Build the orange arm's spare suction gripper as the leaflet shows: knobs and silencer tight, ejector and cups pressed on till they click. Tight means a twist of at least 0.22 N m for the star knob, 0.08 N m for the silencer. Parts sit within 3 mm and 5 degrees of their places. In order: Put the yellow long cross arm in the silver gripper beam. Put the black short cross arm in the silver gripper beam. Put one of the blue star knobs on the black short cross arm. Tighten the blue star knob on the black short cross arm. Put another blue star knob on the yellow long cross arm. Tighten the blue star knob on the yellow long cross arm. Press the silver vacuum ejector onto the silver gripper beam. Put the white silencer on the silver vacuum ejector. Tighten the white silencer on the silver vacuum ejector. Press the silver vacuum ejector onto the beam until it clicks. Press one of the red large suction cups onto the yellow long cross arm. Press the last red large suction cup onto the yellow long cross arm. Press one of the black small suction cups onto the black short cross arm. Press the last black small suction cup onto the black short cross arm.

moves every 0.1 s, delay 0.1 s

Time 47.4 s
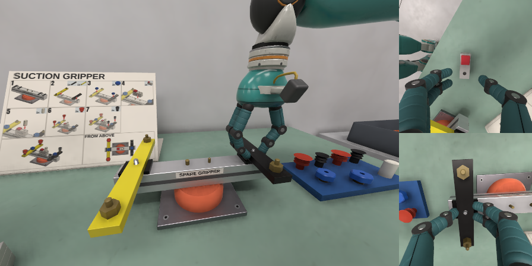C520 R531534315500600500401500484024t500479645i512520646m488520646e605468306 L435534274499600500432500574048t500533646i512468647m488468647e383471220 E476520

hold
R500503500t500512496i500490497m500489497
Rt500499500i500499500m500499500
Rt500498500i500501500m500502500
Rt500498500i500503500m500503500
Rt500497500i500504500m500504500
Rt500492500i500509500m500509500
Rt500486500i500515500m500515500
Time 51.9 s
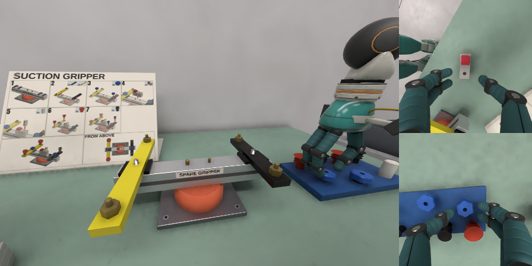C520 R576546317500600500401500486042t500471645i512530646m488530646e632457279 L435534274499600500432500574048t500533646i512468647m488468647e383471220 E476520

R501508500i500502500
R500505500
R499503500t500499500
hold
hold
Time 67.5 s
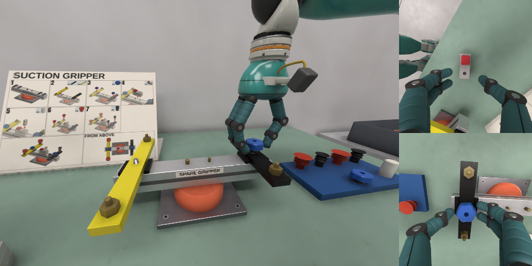C520 R532530315500600500407500463041t500470646i512528646m488529647e606467306 L435534274499600500432500574048t500533646i512468647m488468647e383471220 E476520

R499500500500446500500
R499500500500446500500
R499501500500446500500
R499500500500445500500
R499500500500446500500e499499500
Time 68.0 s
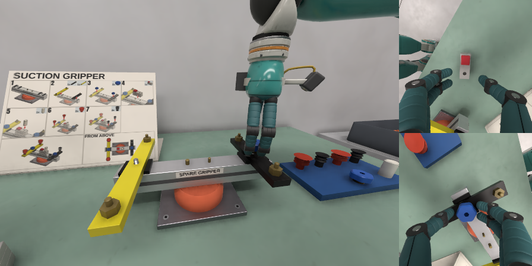C520 R531530315500600500492500400041t500470646i512528646m488529647e605468306 L435534274499600500432500574048t500533646i512468647m488468647e383471220 E476520

R500500500500447500500
R500500500501446500500
R500501499500446500500
R500500500500448500500
R500500500500457500500
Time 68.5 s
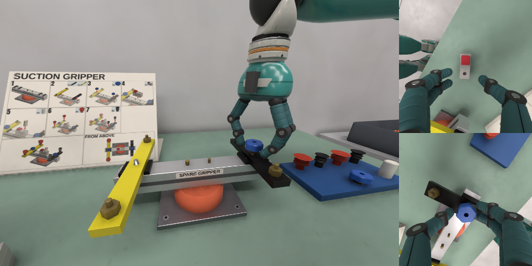C520 R531531315500600500573500431041t500470646i512528646m488529647e605469306 L435534274499600500432500574048t500533646i512468647m488468647e383471220 E476520

R499500499500469500500
R499500499500483500500
R500500500
hold
hold
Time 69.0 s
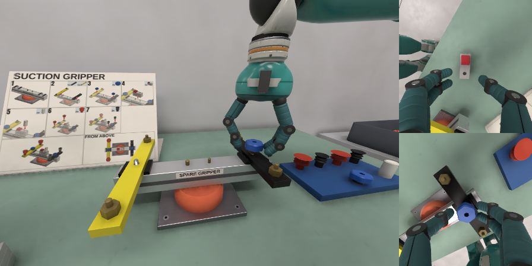C520 R531531315500600500593500464041t500470646i512528646m488529647e605470306 L435534274499600500432500574048t500533646i512468647m488468647e383471220 E476520

R500500500500500500500t500505500i500495500m500494500
hold
Rt500505500m500494500
Rt500505500i500495500m500494500
Rt500505500i500495500m500499500
Rt500501500i500499500m500498499
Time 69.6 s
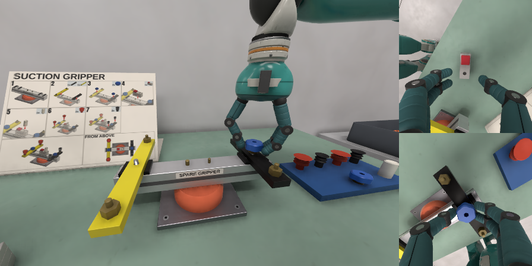C520 R531531315500600500593500464030t500476646i512523647m488523647e605470306 L435534274499600500432500574048t500533646i512468647m488468647e383471220 E476520

Rt500504498i500498499m500495498
Rt500508497i500495498m500492497
hold
Rm500493498
Ri500495499
hold
R500500500500505500500e500496500
R500500501500514500500
R500499501500526500500
R500499501500538500500
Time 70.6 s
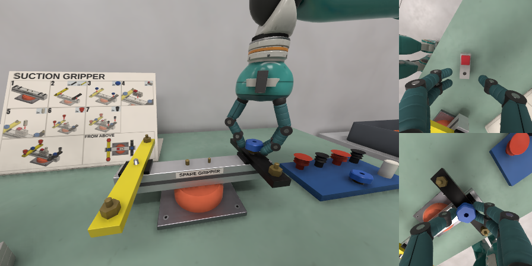C520 R531531315500600500587500451028t500477645i512522646m488522646e605469306 L435534274499600500432500574048t500533646i512468647m488468647e383471220 E476520

R500500501500545500500
R500500501500547500500
R500500501500547500500
R501500500500547500500t500508497i500493498m500492498e500496500
R501500500500548500500t500510497i500492498m500491498
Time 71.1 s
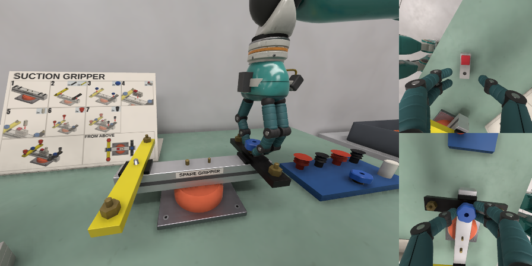C520 R531531315500600500514500401028t500477645i512522646m488522646e605468306 L435534274499600500432500574048t500533646i512468647m488468647e383471220 E476520

R500500500500547500500m500490498
R500500500500547500500t500508498i500493498m500492498
R500500500500547500500t500506498i500495498m500493498
R500500500500547500500t500507498
R500500500500547500500
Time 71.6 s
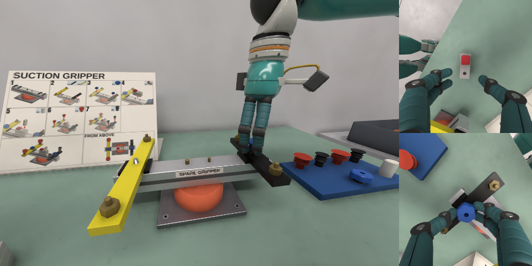C520 R531530315500600500440500420028t500477645i512522646m488522647e605468306 L435534274499600500432500574048t500533646i512468647m488468647e383471220 E476520

R500499500500547500500i500495499e500496499
R500499500500546500500
R500500500500547500500
R500500500500547500500
R500500501500547500500
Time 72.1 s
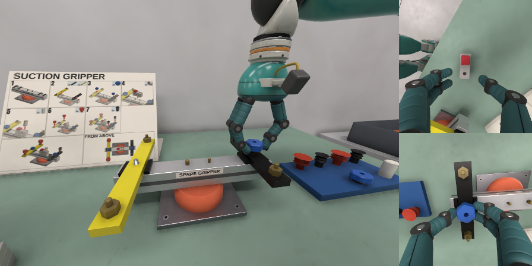C520 R532531315500600500400500494028t500477645i512522646m488522647e606467306 L435534274499600500432500574048t500533646i512468647m488468647e383471220 E476520

R500500500500547500500
R500500500500547500500e500496500
R500500500500547500500t500509497i500494498
R499499500500547500500t500508498
R499499500500547500500t500509497
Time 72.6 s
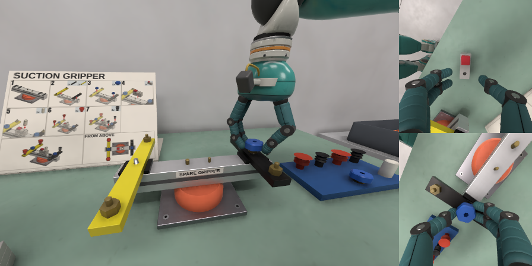C520 R532531315500600500438500579028t500477645i512522646m488522647e606466306 L435534274499600500432500574048t500533646i512468647m488468647e383471220 E476520

R499500500500547500500t500508498i500495499m500494499
R499500500500547500500
R499500500500547500500e500496500
R499500500500547500500
R499500500500547500500
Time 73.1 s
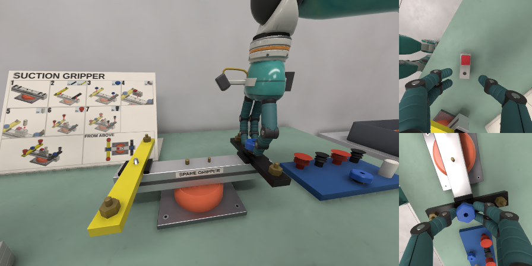C520 R531531315500600500512500599028t500477645i512521646m488522647e605466306 L435534274499600500432500574048t500533646i512468647m488468647e383471220 E476520

R499500501500547500500
R499500501500542500500
R499500501500532500500
R499500501500520500500t500509497i500494498m500493498
R500500500501509500500t500510497i500493498m500492498
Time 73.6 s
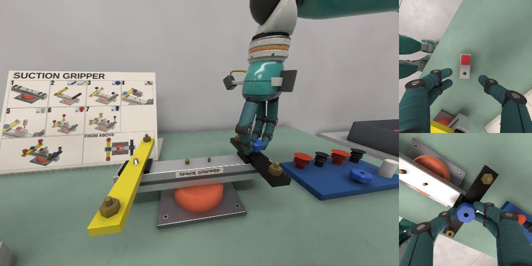C520 R531531315500600500575500566028t500477645i512522646m488522647e605466306 L435534274499600500432500574048t500533646i512468647m488468647e383471220 E476520

Rt500511496m500491497
R500500501500500500500
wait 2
Rt500505499i500496499m500496499
Rt500501500i500500501m500500501
Rt500499500i500502500m500502500
Rt500497500i500503500m500503500
Rt500496499i500504499m500504499
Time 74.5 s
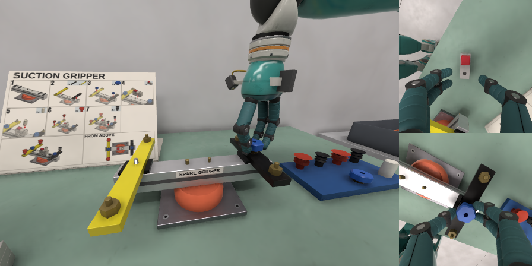C520 R531530315500600500578500563030t500476646i512522647m488523647e605466306 L435534274499600500432500574048t500533646i512468647m488468647e383471220 E476520

Rt500495500i500505500m500506500
Rm500504500
R500500499t500498500
R500500499500494500500
R500500499500483500500i500501500
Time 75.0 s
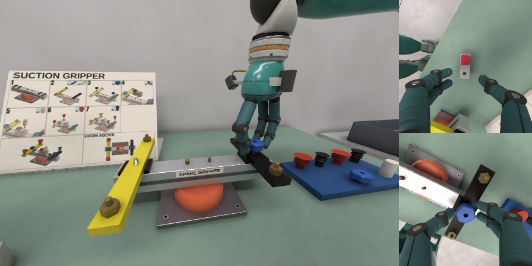C520 R531531315500600500578500563040t500470646i512527647m488528647e605466306 L435534274499600500432500574048t500533646i512468647m488468647e383471220 E476520

R500500499500470500500
R500500499500457500500e501498499
R501500500500449500500
R501500500500446500500
R501501500499446500500
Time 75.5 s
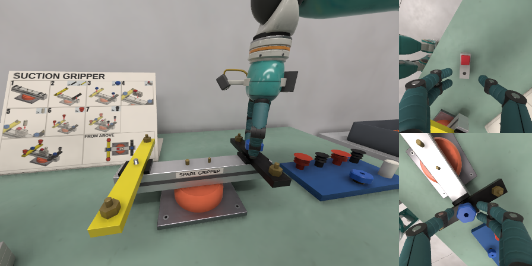C520 R531531315500600501526500597041t500470645i512528647m488528647e605466306 L435534274499600500432499574048t500533646i512468647m488468647e383471220 E476520

R500500500500446500500
R500499501500446500500
R501500500500446500500e500498500
R501500500500446500500
R501500501500446500500
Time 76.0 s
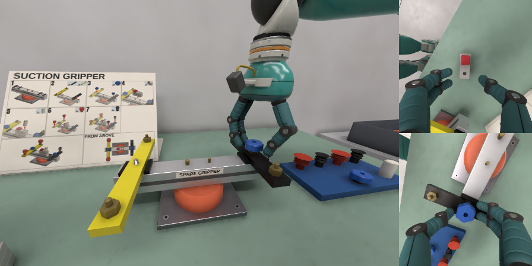C520 R532531315500600500425500566041t500470645i512528647m488528647e606467306 L435534274499600500432500574048t500533646i512468647m488468647e383471220 E476520

R500499501500447500500
R500500501500446500500
R500500501500446500500
R500500501500446500500e499499500
R500500501500447500500
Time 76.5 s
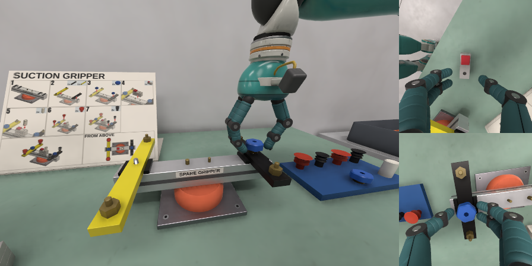C520 R532531315500600500402500482041t500470645i512528647m488528647e606467306 L435534274499600500432500574048t500533646i512468647m488468647e383471220 E476520

R500500501500446500500
R500502500500446500500
R499500500500446500500
R499499500500446500500e499498501
R499500500500446500500
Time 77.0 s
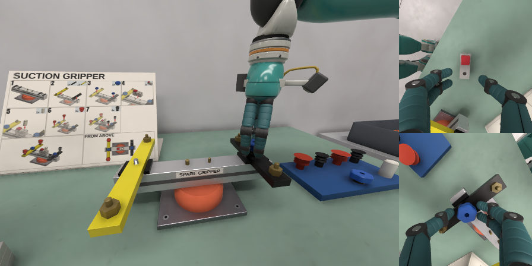C520 R532531315500600500462500407041t500470645i512528647m488528647e605468306 L435534274499600500432500574048t500533646i512468647m488468647e383471220 E476520

R499500500500445500500
R499500500500446500500
R499500500500446500500
R500500500500445500500
R500499499500452500500e501498499
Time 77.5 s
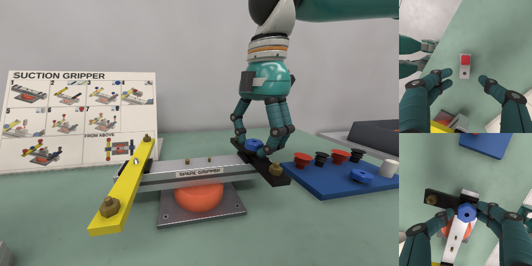C520 R531531315501600500566500425041t500470645i512528647m488528647e605469307 L435534274499600500432500574048t500533646i512468647m488468647e383471220 E476520

R500500499500463500500
R500500500500476501500
R500501500500489500500
hold
hold
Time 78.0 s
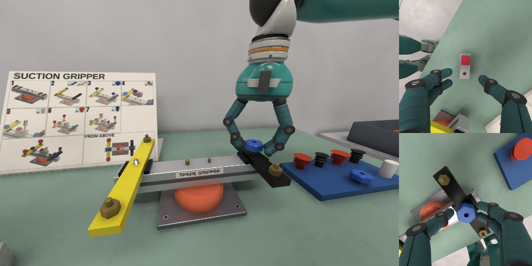C520 R531531315500600500594500465041t500470645i512528647m488528647e605469307 L435534274499600500432500574048t500533646i512468647m488468647e383471220 E476520

hold
Rt500505500i500495500m500494500
hold
Ri500495500
Rt500505500i500495500m500494500
Ri500495500m500499499
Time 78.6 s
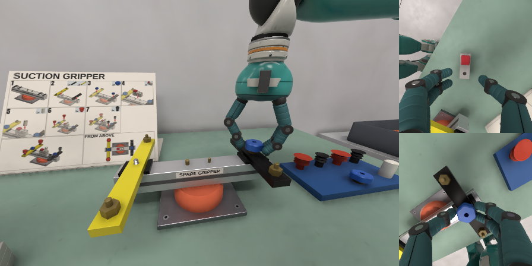C520 R531531315500600500594500465032t500475645i512524647m488524647e605469306 L435534274499600500432500574048t500533646i512468647m488468647e383471220 E476520

Rt500502500i500495500
Rt500503499i500497499m500495499
Rt500506498i500495498m500492498
Rt500507498
Rt500508498i500494498m500492498
R500500501500505500500
R500500501500515500500
R500500501500527500500
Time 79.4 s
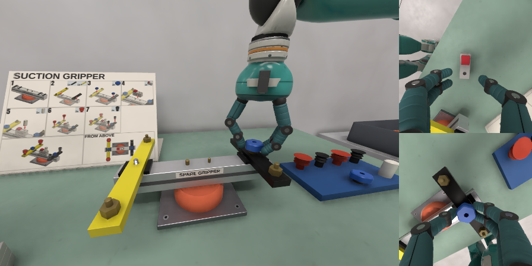C520 R531531315500600500591500459028t500477645i512522647m488522647e605469306 L435534274499600500432500574048t500533646i512468647m488468647e383471220 E476520

R500500501500538500500
R500500501500544500500
R500500501500546500500t500509497i500493498m500491498e500496500
R500500500500547500500t500510497i500492498m500490498
R500500500501547500500i500491497m500489497
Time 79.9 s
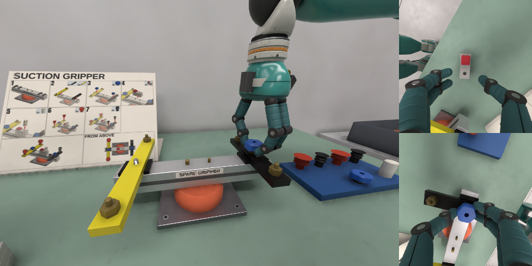C520 R531531315501600500539500408028t500478645i512522647m488523647e605468307 L435534274499600500432500574048t500533646i512468647m488468647e383471220 E476520

R500501501500547500500
R500501501500547500500
R500500501500547500500
R500500501500547500500
R500500501500547500500e501496499
